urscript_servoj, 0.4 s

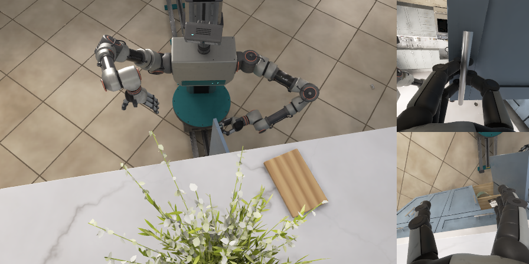R joints -21 147 44 67 -42 113 111, 470 -302 598, 0 0 -100, 0 100 0, 126, tips 0 -75 145, 23 74 147, 0 74 147, -23 74 147. L joints 86 63 -126 125 -115 -31 88, 400 87 177, 35 -94 0, 94 35 0, 0, tips 0 1 141, 23 10 141, 0 -9 148, -23 9 140. Torso joints 280. Base. Camera 1136 -69 1790, -41 2 -91, 3 100 1
servoj([-0.3712, 2.5619, 0.7708, 1.1685, -0.7370, 1.9718, 1.9303]) # right
rq_move(0) # right
set_thumb([0.000, -0.075, 0.145]) # right
set_index([0.023, 0.074, 0.147]) # right
set_middle([0.000, 0.074, 0.147]) # right
set_ring([-0.023, 0.074, 0.147]) # right
servoj([1.4952, 1.0957, -2.2049, 2.1857, -2.0105, -0.5365, 1.5380]) # left
rq_move(255) # left
set_thumb([0.000, 0.001, 0.141]) # left
set_index([0.023, 0.010, 0.141]) # left
set_middle([0.000, -0.009, 0.148]) # left
set_ring([-0.023, 0.009, 0.140]) # left
set_torso([0.280])
set_base([0.000, 0.000, 0.0000])

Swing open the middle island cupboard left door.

servoj([-0.3709, 2.5603, 0.7705, 1.1725, -0.7377, 1.9698, 1.9317]) # right
servoj([1.5219, 1.1311, -2.2151, 2.1848, -2.1089, -0.5378, 1.6420]) # left
set_thumb([0.000, -0.018, 0.128]) # left
set_index([0.023, 0.014, 0.138]) # left
set_middle([0.000, 0.014, 0.138]) # left
set_ring([-0.023, 0.013, 0.138]) # left
set_base([0.000, 0.000, 0.0002])
